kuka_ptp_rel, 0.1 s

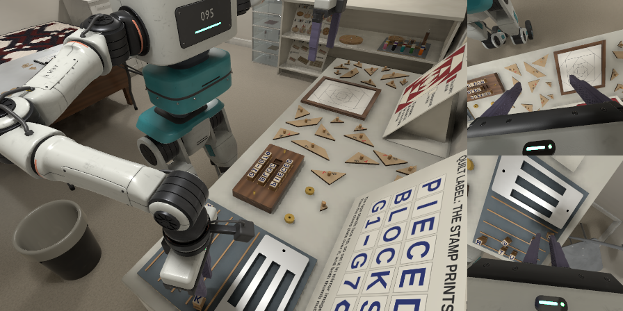R joints 79 63 -86 83 -94 84 -6, 491 -425 859, -1 0 -100, 43 -90 -1, 24. L joints 105 78 -83 123 -75 106 -132, 339 340 1037, 0 0 -100, 0 100 0, 128. Torso joints 358. Base. Camera 691 -540 1387, -49 56 -67, 77 63 -4

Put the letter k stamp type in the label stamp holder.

R: PTP_REL {A1 -0.21, A2 -0.10, A3 0.12, A4 -1.38, A5 0.24, A6 -0.05, A7 1.17}
L: PTP_REL {A1 -0.03, A2 -0.03, A3 -0.02, A4 -0.07, A5 -0.03, A6 -0.02, A7 -0.05}
